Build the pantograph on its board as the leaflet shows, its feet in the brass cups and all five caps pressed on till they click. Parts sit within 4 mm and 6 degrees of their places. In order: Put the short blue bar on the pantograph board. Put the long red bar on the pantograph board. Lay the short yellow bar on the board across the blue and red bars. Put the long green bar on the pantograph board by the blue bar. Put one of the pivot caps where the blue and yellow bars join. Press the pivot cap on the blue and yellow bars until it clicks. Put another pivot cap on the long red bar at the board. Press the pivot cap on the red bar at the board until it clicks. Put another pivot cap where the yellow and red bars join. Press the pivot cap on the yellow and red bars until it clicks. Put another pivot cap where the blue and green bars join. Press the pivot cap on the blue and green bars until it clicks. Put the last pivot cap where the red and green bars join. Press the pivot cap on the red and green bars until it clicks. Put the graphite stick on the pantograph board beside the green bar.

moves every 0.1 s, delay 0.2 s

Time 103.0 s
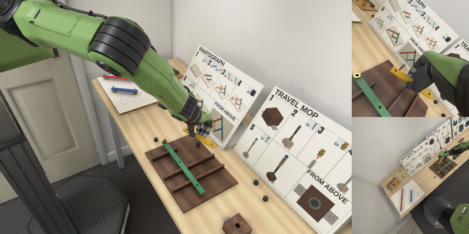C540 R518656412500600501558500582012t515531624i518558626m504558625r488557621e474551356

R477503510500486501500
R478503510500486500500
R479502509500487500500
R478501509500487500500
R478500509500486500500t500526490i501480491r500499500
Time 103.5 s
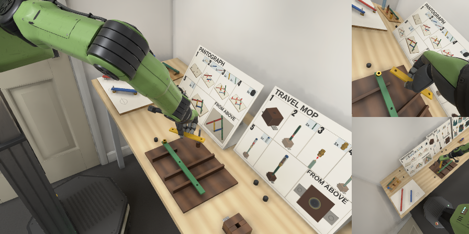C540 R506658417500600501536499593012t515531624i518558626m504558625r488557621e474552356

R480500508500487500500
R483500507500489500500
R482500507500489501500i504478491
R481500507500489501500
R482500506500489500500
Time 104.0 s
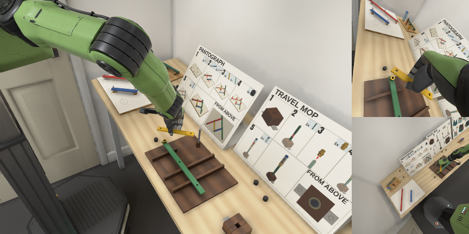C540 R495658421500600501513499599012t514531624i516558626m504558625r488558621e476550359

R483499506500490500500
R486499505500491500500t503526490i502479491r500497499
R488499505500492500500
R494499503i500481492
R498499501i498484493
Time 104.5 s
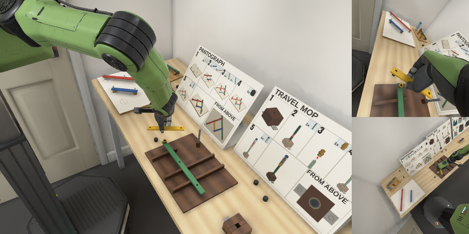C540 R486658424499600501494499600012t514531624i521558626m504559625r487559622e478549361

hold
hold
B500500502
Ri496485494m500493496 B500500508
B500500517
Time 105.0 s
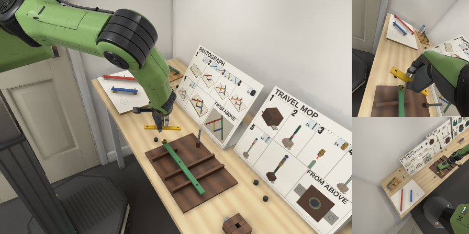C540 R485657425499600501492499600012t514531624i524557626m504560626r487558622e478549362

B500500527
Rt503525490i499482493 B500500536
R500499501500499500500 B500500544
R499499501 B500500552
B500500559
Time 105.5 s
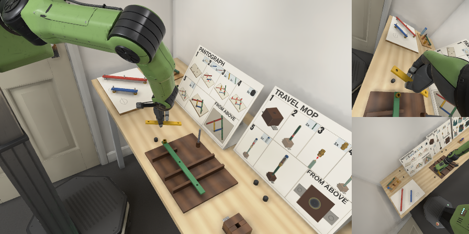C540 R485657436499600501483499599012t514531624i522558626m504559625r487557621e485549374

B500500565
R500500501 B500500570
B500500574
Rt504526490 B500500578
B500500581
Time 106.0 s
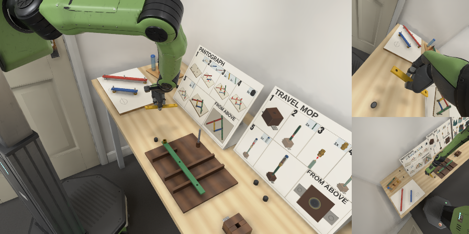C540 R480657464499600500460499591012t515531624i522558626m504559625r487557621e494549405

B500500583
B500500583
R499499500 B500500582
B500500581
B500500578
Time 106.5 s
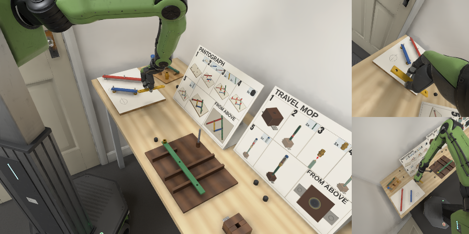C540 R464657496499600500434499575012t515531624i522558626m504559625r487557621e495549446

B500500574
R500500500 B500500569
B500500563
B500500557
B500500550
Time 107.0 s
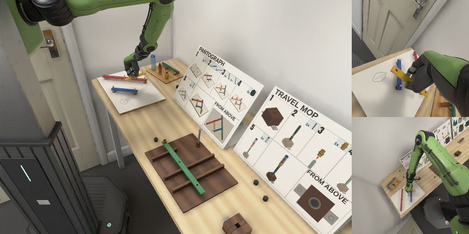C540 R442657521499600500416499554012t515531624i522558626m504559625r487557621e486549480

B500500542
R500500499 B500500534
B500500525
B500500516
R501500500t504525490r500499500 B500500507
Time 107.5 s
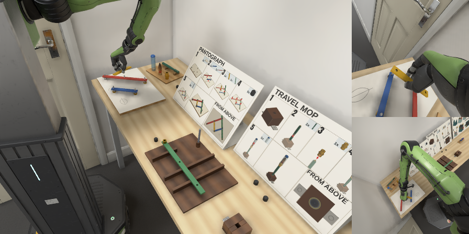C540 R426657532499600499408499539012t515531624i522558626m504559625r487557621e477549497

hold
hold
hold
hold
R496497501505499501500
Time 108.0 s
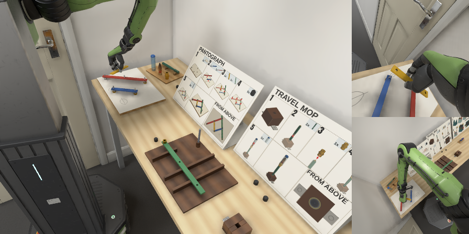C540 R424657533499600500407499537012t516531624i523558626m504559625r487556621e477549498

R492495502510497502500
R491494502512497502500t504525491i497481492
R492495502511497502500
R495497502507498501500
hold
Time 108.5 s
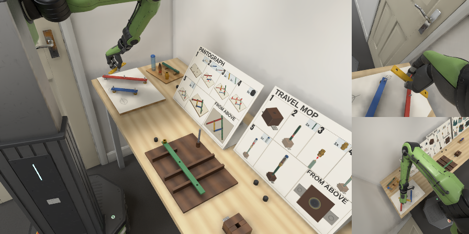C540 R420655534496599515406491533012t516531624i520558626m504559625r487556621e481553490

Rt503525491i500479492m500495498
R499500500
Rt502525491i502479491r501498499
R500504500t500524491i504478491e500505499
R500513500e500513499
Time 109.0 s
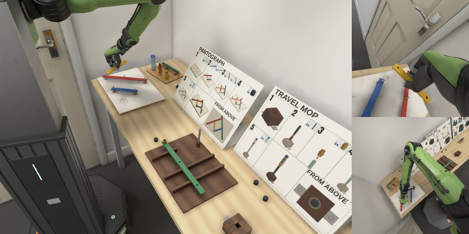C540 R420655535495598517406490532010t519533624i518558626m504557624r488555621e481554489

R499521500t498523491i498483493r500499500e500521499
R499526501e501524498
R499528501e501525497
R499528501e501524497
R498524501e500522500
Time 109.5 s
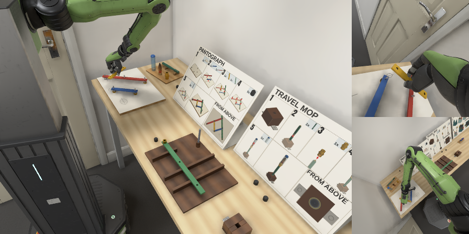C540 R420665534496598517406490532010t517533624i520556626m503559625r488555621e481564489

R498517502t499523491r500497499e499518503
R498508502
hold
hold
Rt498523491
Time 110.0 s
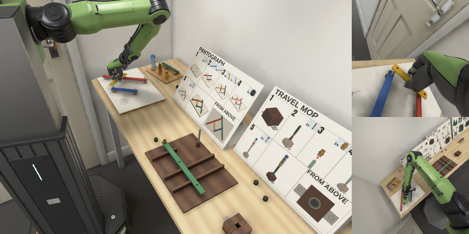C540 R420672535495598517406490532010t517532624i520556626m503559625r488554621e481571490

hold
hold
R500501501501498500500
R501501500502497499500t497523491r501496498
R501500500502496499500
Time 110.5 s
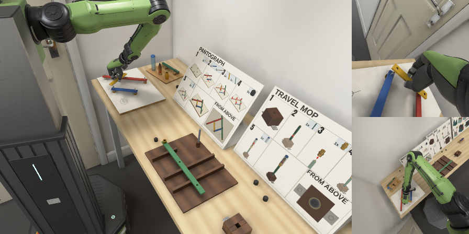C540 R420672535495598517405490531010t517532624i520556626m503559625r488555621e481572489

R501500500502496499500
R500500501502496499500
R500500501502497499500
R500500500501498499500
hold
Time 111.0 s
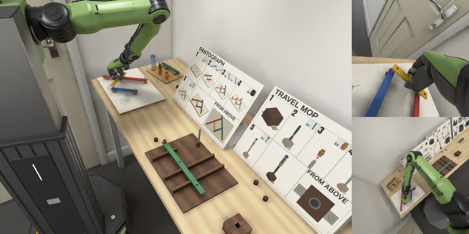C540 R420672535496598521403491524010t517532624i520556626m503559625r488555621e481571490

hold
hold
R499500500500501500500
R499500499t496523491
R499500499500501500500
hold
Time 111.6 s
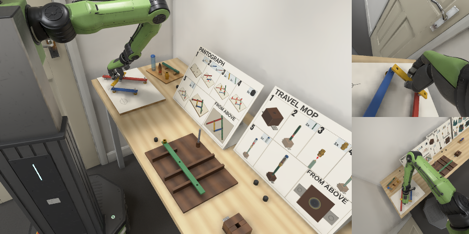C540 R420673535496598521403491524010t516532624i520556626m503559625r488554621e481571490

hold
hold
R500502500
R500504500
R500504500
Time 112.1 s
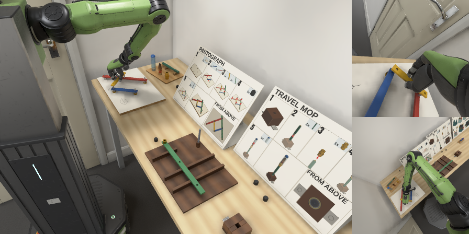C540 R420673535496598521404491525010t515532624i520556626m503559625r488555621e481572490

hold
hold
hold
hold
R499500500500504500500
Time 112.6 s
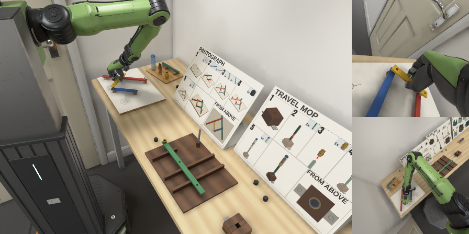C540 R420674535496598521404491525010t514532624i520556626m503559625r488555621e481573490

R499500501500507500500
hold
Rt500523491r500495497
R499500500
hold
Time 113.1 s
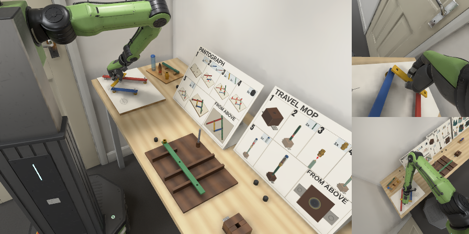C540 R420674535498598521405491531010t514532624i520556626m503559625r488555621e482574488

Ri500485493r500502501
hold
R500501499500502500500t503522492i499486494m501491496
R499501499500503500500t505523492i498488495
R499500499500502500500
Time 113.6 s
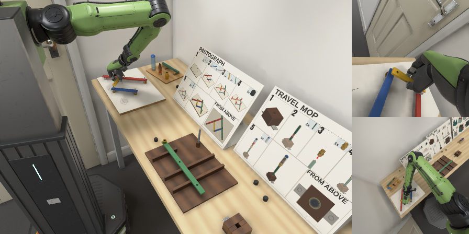C540 R420674535498598521406491532010t511532624i522554625m504561626r488554620e482574488

R500500500
hold
Rt506523492i498487495m500490496
hold
R500495500e500495500
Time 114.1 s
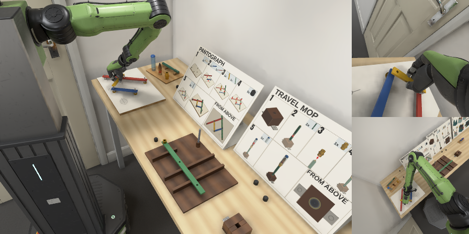C540 R420674535498598521406491533011t512532624i522555626m504561625r488554620e482575487

R500487500t506522492i499485494e500488500
R500482500e500483499
R500483499e500484499
R500490499
R500497500
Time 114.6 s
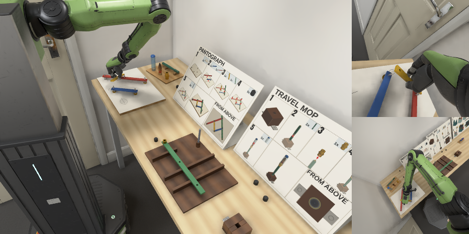C540 R420668535498598521406491533010t513533624i522556626m503559625r488554620e482568487

Rt506522492m501493497
hold
hold
hold
R500497500
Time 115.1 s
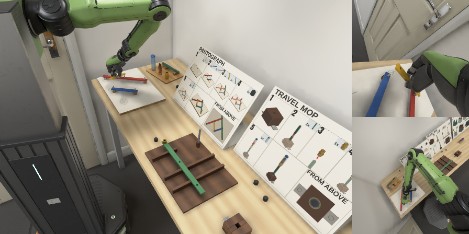C540 R420667535498598521406491533010t516533624i522556626m504558625r488554620e482567487

R500492500e500492500
R500488500e500488500
R499489499e500489499
R500494499
R500499500i497483492
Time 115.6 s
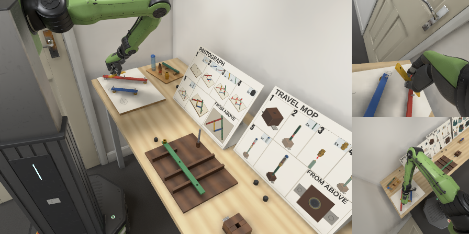C540 R420663535498598521406491533009t516533624i522556626m504558625r488554620e482563487

hold
hold
hold
R505505498503501502500t501522492m501497499
R512510497505503505500
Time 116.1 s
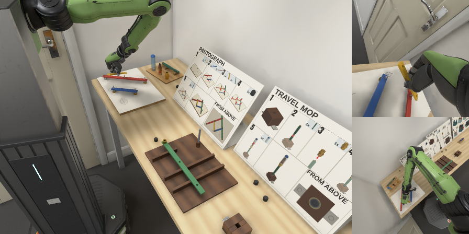C540 R420663535498598521406491533009t518533624i518557626m504556624r488554620e482563487

R515513496506504506500
R514513496506503506500
R507508498
hold
R499500501t500522492i502481492
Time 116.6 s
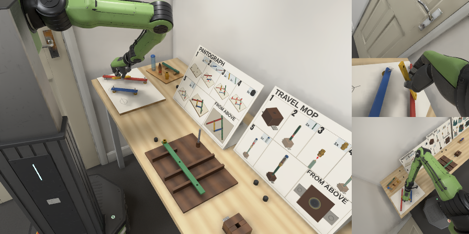C540 R426668533491595530409480536009t517533624i518557626m504557624r488554620e486575473

hold
R500500500501500500500t500522492i500482493m500496498
R500505500t502522492i497485493m500493496e500506499
R500512500e500513500
R500517500e500517501
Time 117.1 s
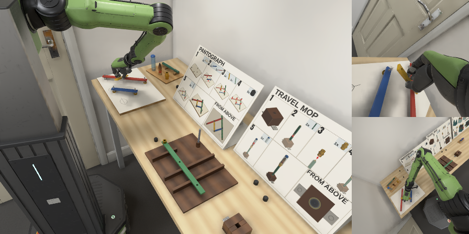C540 R426669534491595531409480536009t513533624i522556626m504559625r488554620e486576472

R500516501t505521492e500516501
R499509500
hold
R500500500
R501501500499500500500
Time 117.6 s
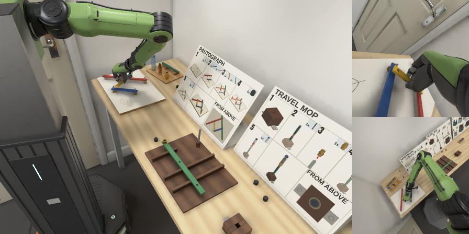C540 R426675534491595531409480536010t514533624i522556626m504560625r488554620e486582472

Rt505522492
hold
R500502499
R500506499e500506500
R500508500
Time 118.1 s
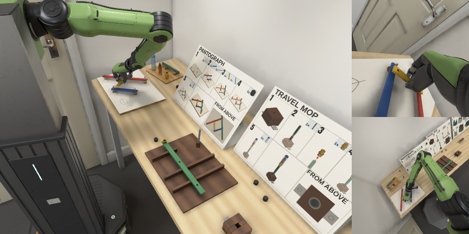C540 R426675534491595531409480536010t514533624i522556626m504560624r488554620e486582472

hold
hold
hold
Rt502513496i499491497m500496499
Rt500501500i500499500m500499500
